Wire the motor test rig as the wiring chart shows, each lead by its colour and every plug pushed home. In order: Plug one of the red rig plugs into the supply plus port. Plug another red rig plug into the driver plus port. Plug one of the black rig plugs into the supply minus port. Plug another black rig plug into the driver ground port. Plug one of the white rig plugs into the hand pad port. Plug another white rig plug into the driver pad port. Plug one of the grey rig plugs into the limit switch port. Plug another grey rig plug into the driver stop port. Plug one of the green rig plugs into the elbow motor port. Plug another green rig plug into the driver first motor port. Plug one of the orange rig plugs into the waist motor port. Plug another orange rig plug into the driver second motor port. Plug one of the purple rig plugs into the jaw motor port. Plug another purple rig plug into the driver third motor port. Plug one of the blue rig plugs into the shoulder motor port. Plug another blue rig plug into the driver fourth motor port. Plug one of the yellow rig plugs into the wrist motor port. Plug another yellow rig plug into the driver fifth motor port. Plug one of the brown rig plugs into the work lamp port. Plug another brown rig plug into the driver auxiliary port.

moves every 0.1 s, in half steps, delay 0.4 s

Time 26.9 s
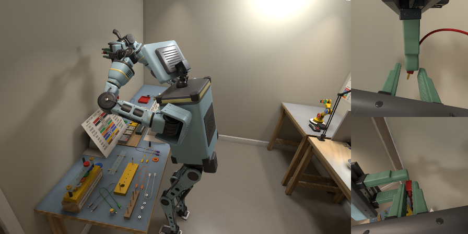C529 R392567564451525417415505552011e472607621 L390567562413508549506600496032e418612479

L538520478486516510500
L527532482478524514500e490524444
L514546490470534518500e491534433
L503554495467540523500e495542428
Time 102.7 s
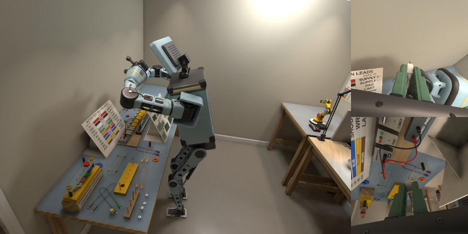C529 R429682607521584450590503544011e471627692 L413616611436547560557478579011e439614507

R522570559504508498500 L512622521487482476500
R512584538503506500500 L506616512492488484500
R507596515e500532497 L503610500496494492500
R503592492e483532486 L501596491
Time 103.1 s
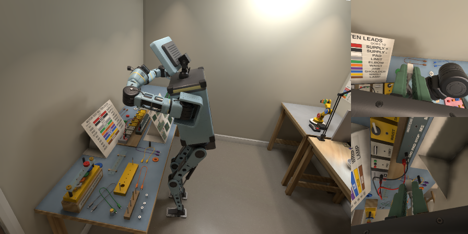C529 R435692626518585450594501534011e484631704 L415643618441571539534479591011e440620523

R505574469e475530480 L503572478
R508554454500500500500e473526479 L507548466
R508534447e473518476 L507528459
R509522445e473512476 L507518459
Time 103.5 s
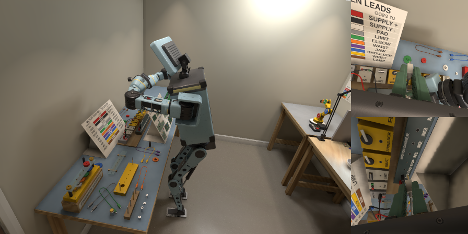C529 R438711633517585450595499531011e485638704 L417667619446579530525481595011e440631526

R507514456 L505512469
R505510472 L503512478
R502504487
hold
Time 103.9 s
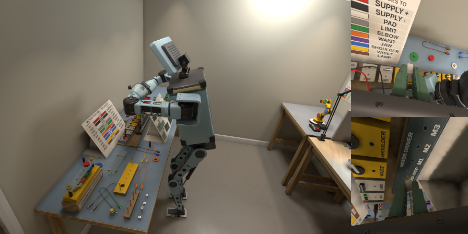C529 R439721623517585450595499531011e479642699 L418677612446578530525481595011e438636518

hold
hold
R498502496
R496504492
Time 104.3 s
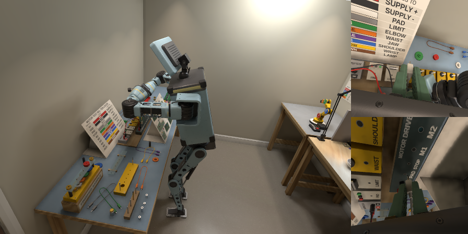C529 R440723618517585451595499531011e477644697 L419678608446579530525481595011e438637515

R495508489497500500500
R495512489
R496514492
R498514496
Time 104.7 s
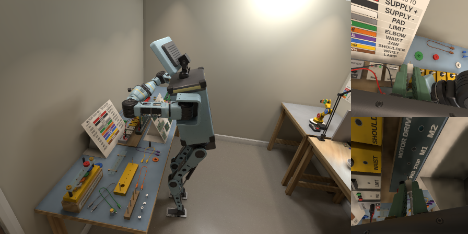C529 R440724617517585450595499531011e476644696 L419678608446579530525481595011e438637515

R498512499
R500512500
R500512500500500500500
R501512498 L498500499
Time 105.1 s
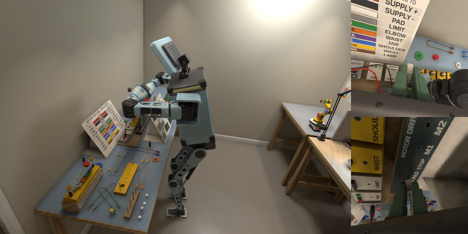C529 R439726615517585449595500531011e475646695 L419678608446579530525481595011e438636515

hold
hold
hold
R500504497
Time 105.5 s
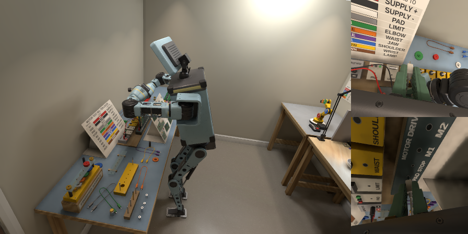C529 R439727616517585449595500531011e475647695 L419679608446579530525481595011e438637515

R500510497
R500516497
R501522498
R501524498
R501526498
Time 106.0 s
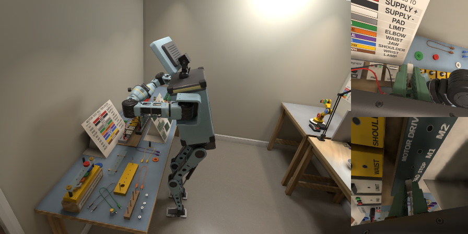C529 R439728616517585450595500531011e475647695 L419678608446579530525481595011e438636515

hold
hold
hold
R500508500502500501500
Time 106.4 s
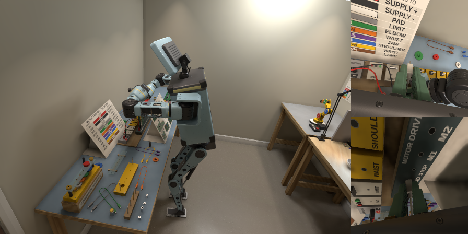C529 R439729616517584448595500531011e476648694 L419678608446579530525481595011e438637515

R500500500500500500510
R499498502
hold
R500498500
R500498500
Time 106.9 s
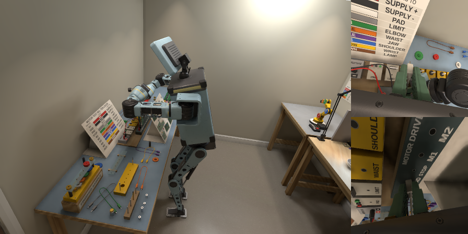C529 R439729616517584448595500531011e476649695 L419679608446579530525481595011e438637515

R499492504
R498484510
R493470520e506476512 L498502499500498497500
R490454527 L495506497499498494500
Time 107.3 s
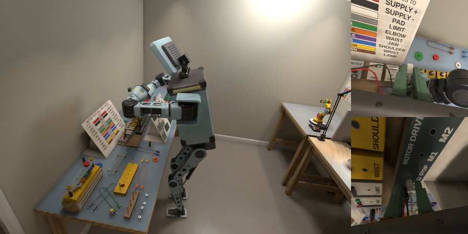C529 R439729616517584448595500531021e476648695 L419678608446579530525481595011e438636515

R489436534 L490510490500494490500
R489424536503500500500 L483518483499488484500
R493422541 L475526477497482476500
R502430546500498500500 L468532473496478468500
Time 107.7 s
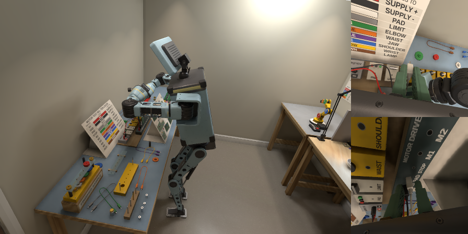C529 R438724619517584448595500531021e478644697 L419678608447579530524481595011e438637515

R513450551497498498500e540476530 L465538470498474462500
R521470557495500497500e545484529 L465540470497472459500
R528486557492500497500e551494531 L466542471496472458500
R532494555491500496500e551500529 L470542476496472458500
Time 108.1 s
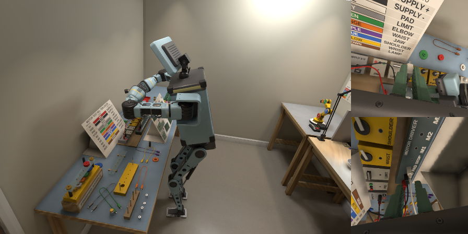C529 R436708627517585449595500531021e484637703 L414683604456587524511479597011e438639514

R528502547493500495500 L478552482497472456500
R517498534494502498500 L485554490497472459500
R510500517 L495564497498474462500
R504502508 L503570502497476466500
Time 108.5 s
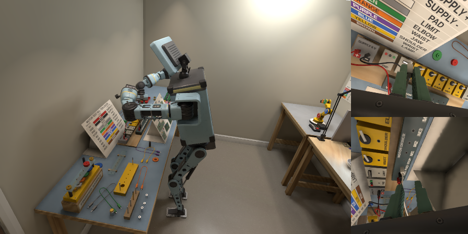C529 R441702639518582446595500532021e494635710 L407692598481597514485483597011e439644517

L510570502497482473500
L514568500497488483500
L522562493499494492500
L529550486e504528471
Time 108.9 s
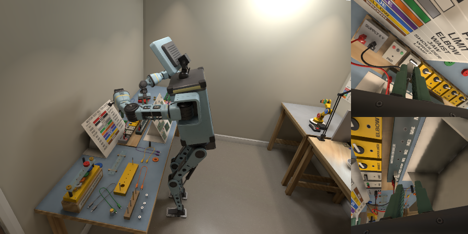C529 R445702645519580442595500531021e499635712 L405704596509599511462493592011e442650527

L535536481e499522456
L540522482
L535514485
L522510489
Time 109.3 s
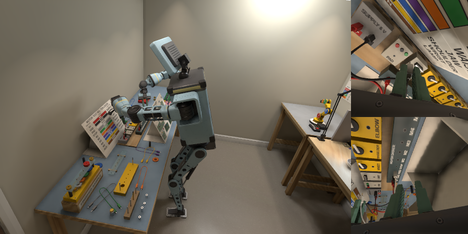C529 R445702645519580443595500531021e499635712 L409718596520597511455499589011e444657527

L509504494
hold
hold
L500504497
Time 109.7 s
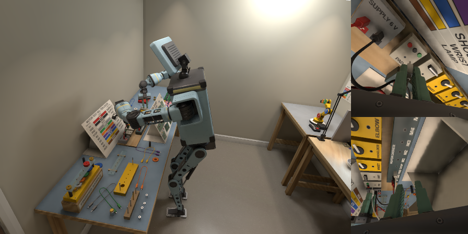C529 R445702645519580443595500531021e499635712 L416723592519597511454499589011e444660520

L501508496501498498500
L499512494
L499516494500500497500
L501518496
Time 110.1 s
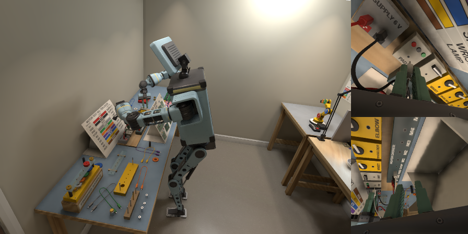C529 R445702645519580443595500531021e499635712 L417723591520597511455499589011e444661519

L501520498
L500522500
R500500500 L500526500
L500524500
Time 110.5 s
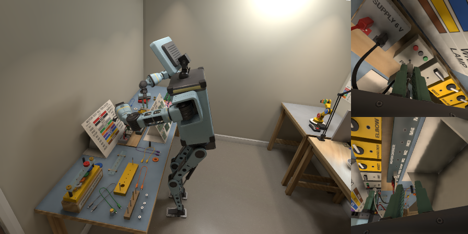C529 R445702645519580443595500531021e499635712 L417727590521597511454500589011e445662519

L500526500
hold
hold
L500508500
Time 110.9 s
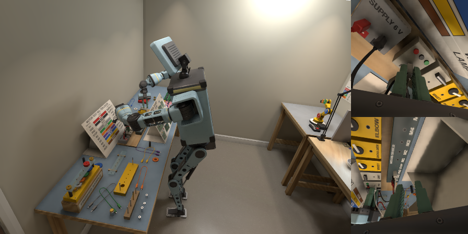C529 R445702645519580443595500531021e499635712 L417729590522597511454500589011e446663520

L500500500500498500510
hold
L499498502500500500500
hold
R500500500500500500509
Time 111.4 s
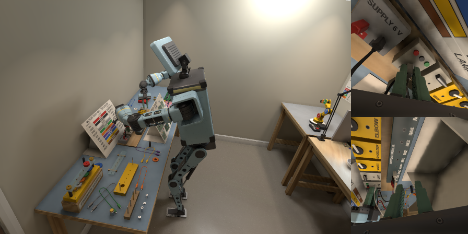C529 R445702645519580443595499531021e499635712 L417730590522597511454500589011e446664520

L498490499
L495478497
L492460494
L487444494
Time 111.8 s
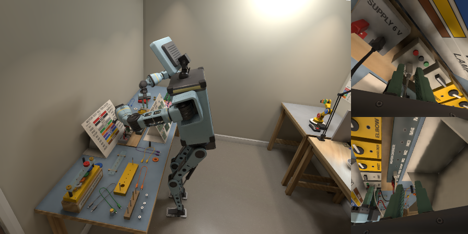C529 R445702645519580443595500531021e499635712 L416730590522597511454500589021e446664520

L481424492
R500500500 L481410489e483452486
R497494500502496501500 L483398483502500501500e481444479
R492484501505492503500 L487392476500502503500
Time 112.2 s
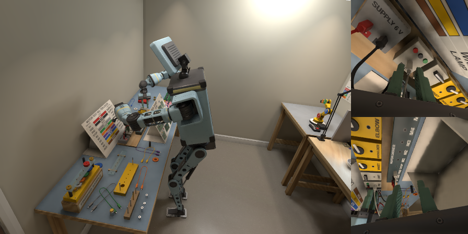C529 R445702645519580443595500531030e499635712 L415723590522597511454500589021e444660519

R480470501507486507500 L494392467501504508500
R473458500509480509500 L503396458502506511500
R464446502511474512500 L511398446502506514500
R457442502514470515500 L514398439503506517500
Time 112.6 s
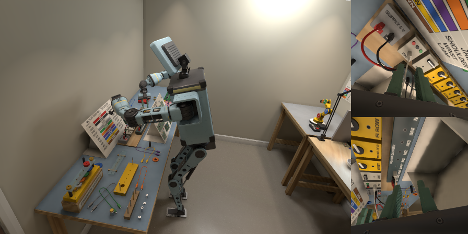C529 R444701645519580444595500532030e498634712 L411703587521597512454499589021e440649514

R454442502515468518500 L516402435503508520500e504452422
R452442503516466519500e455464473 L517404434503508520500
R454446502516468516500 L517414438502508518500
R460450501514472515500 L515422444503508517500
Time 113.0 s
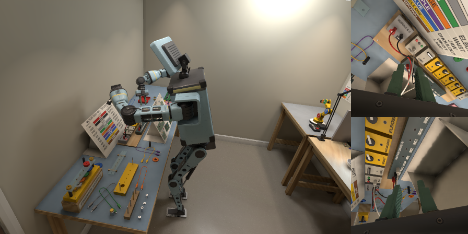C529 R438691646521586453588505547030e491630708 L412680577511599513458493590021e439640500

R470464504509480511500 L512442459502506511500e515460454
R480478503507486507500 L508464474500504507500e514458466
R489490502 L504482488e508472481
hold
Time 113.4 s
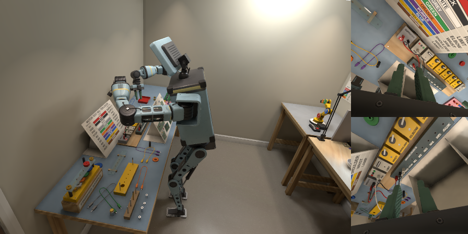C529 R428679646520593468573508568030e482624703 L416660563497599515465485592021e441631485

L498502499501500498500
hold
R501500498
B501502505
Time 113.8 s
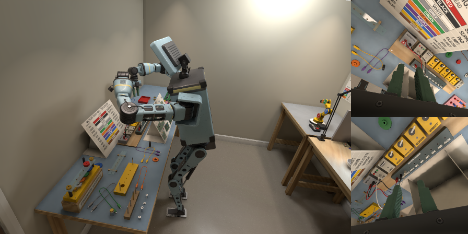C529 R424675647518595473567509574030e480622701 L417653558493599516468483593021e443625480

B502506514
B503510525
B504514535
B506519545
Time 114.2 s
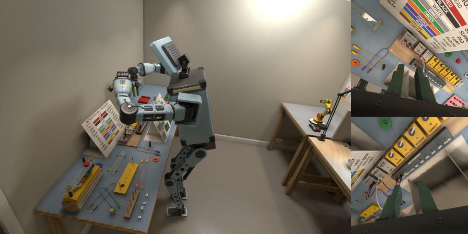C529 R424675646517595473567509574030e480622700 L417653558493598516468482593021e443625480

B507522553
B508525560
B508527567
B508530572
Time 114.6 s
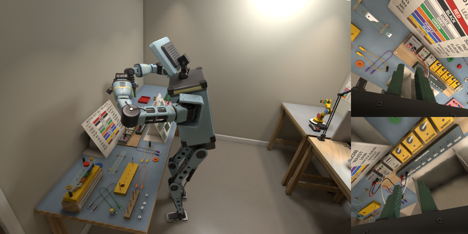C529 R417675632520595475560509579030e465622689 L417653543492598515460483590021e451625465

B509532576
B509532579
B509533581
B509533581
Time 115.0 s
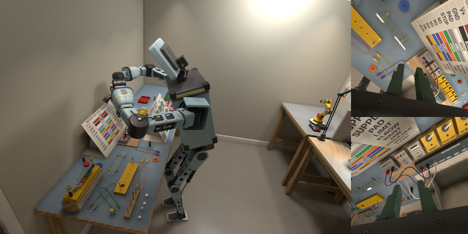C529 R403675598524595479544509589030e439622661 L420654511489598514444483581021e470626439

B509533579
B509532577
B509530572
B508527568
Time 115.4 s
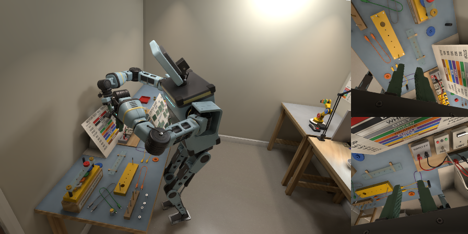C529 R396675552529595485522508597030e416622621 L433654471486598511426482565021e499626413

B507525561
B506522553
B506518544
B505514536
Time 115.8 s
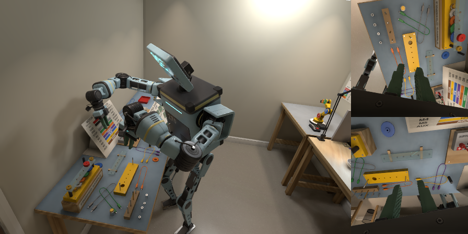C529 R400675507531595492499508600030e404622581 L455654437484598507414482547021e530626396

B504511527
B502507516
B501502506
hold
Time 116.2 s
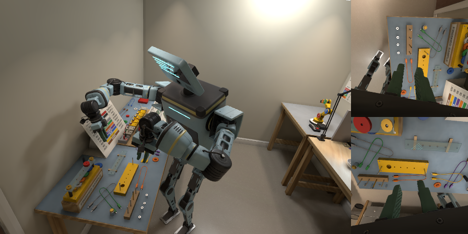C529 R409675479532595497484508598030e401622554 L473653417483598505407482533021e552626389

hold
hold
L501500498
hold
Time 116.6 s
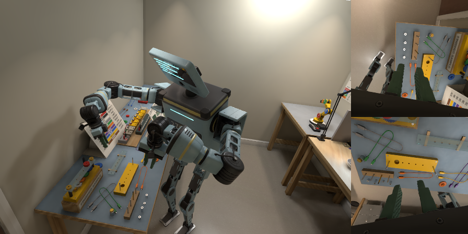C529 R412675471532595498480508598030e401622549 L479653413483598504406482530021e556626388

hold
hold
R498510489499494504500
R496522475499486509500
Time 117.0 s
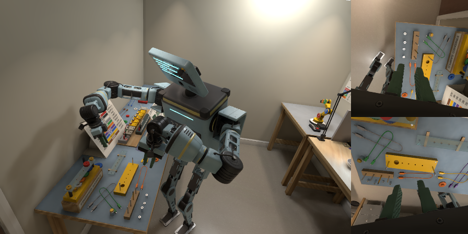C529 R411675472532595498480509598030e401622549 L478653413483598504406482530021e556625388

R491540457496476517500
R485554441495466524500
R485568428495460528500
R482574419493454531500e516516416
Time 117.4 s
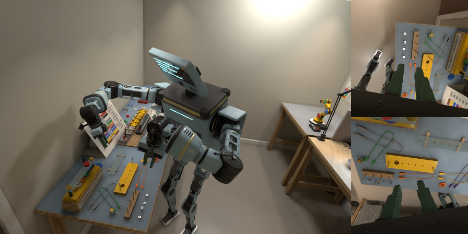C529 R411676470530595499477509597030e401622546 L478653413483598504406483530021e556625388

R481578416493452534500e521518415
R481576413493452534500e527524416
R482576411491452533500
R482572411491452533500
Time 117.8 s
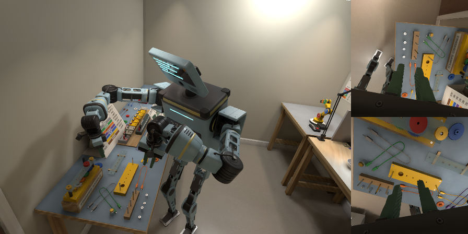C529 R408689457513599501451505587030e403626530 L478653413483598504406483530021e556626388

R483568420493456531500
R486558429492462529500
R488544448495472521500
R493528465495482514500
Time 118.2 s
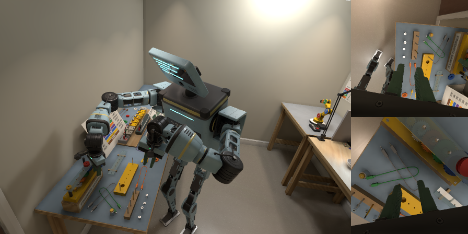C529 R404705438489599497424494564030e410632513 L478653413483598504406483530021e556625388

R495512482
R499504494498496503500
hold
R499500502500500500500
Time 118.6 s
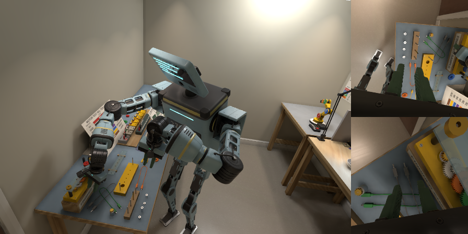C529 R401716425474596489412481544030e416639503 L478653413483598504406483530021e556625388

R499502502
R502512501
R502524501
R503538502
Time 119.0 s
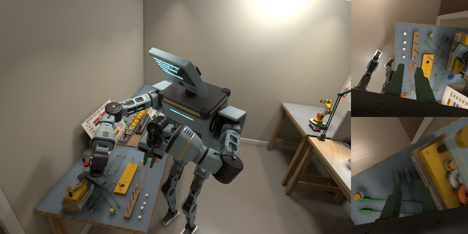C529 R401717423472595486411480542030e416639503 L478653413483598504406483530021e556625388

R504546501e510520492
R506544502e510518492
R504530501
R502516501
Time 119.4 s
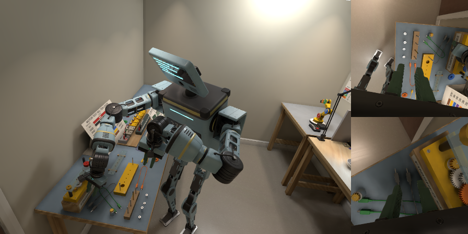C529 R401721424472595487412480542030e417642503 L478653413483598504406483530021e556625388

hold
hold
R500500500
R498502499500500500492
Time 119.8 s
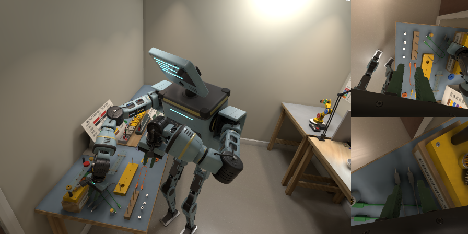C529 R402729424472595487411480542030e419645501 L478653413483598504406482530021e556625388

R495510494
R488518486
R481530482
R475540480
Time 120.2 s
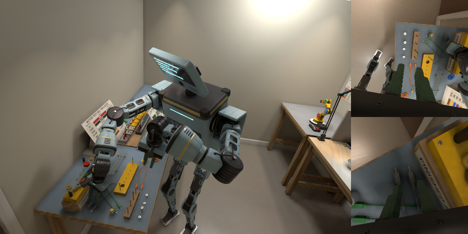C529 R402729424472595487412480542030e419645501 L478653413483598504406483530021e556625388

R480540483
R487534491
R492522497
R497514500499498502478
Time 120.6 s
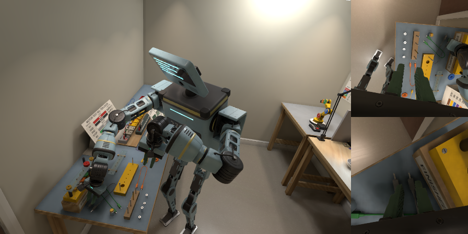C529 R398735421472595487411480542022e424651497 L478653413483598504406483530021e556625388

R498506499
R499504502500500500500
hold
R500500500 L500500500500500500509
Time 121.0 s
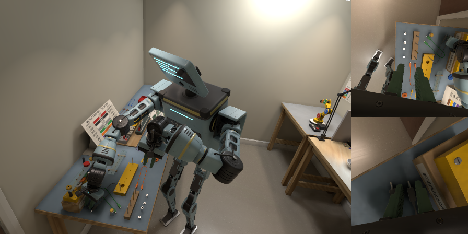C529 R396741419472595486411480542020e428656494 L478653413483598504406483530021e556625388

R503486500 L497498500499502502500
R506468499 L493494503497502505500
R508440496 L490488508493504507500
R515420496500502497500e468442514 L485482511491506509500
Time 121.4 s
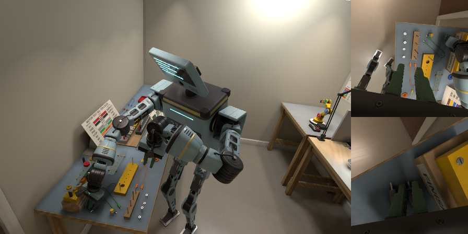C529 R396741419472595486411480542011e428656494 L478653413483598504406482530025e556625388

R517406500494504491500e461434524 L480478515489508512500
R517406507490508483500e456442538 L476476517487510515500
R517408514485514472500 L472472519484510516500
R518418523483518466500 L471472521483510517500
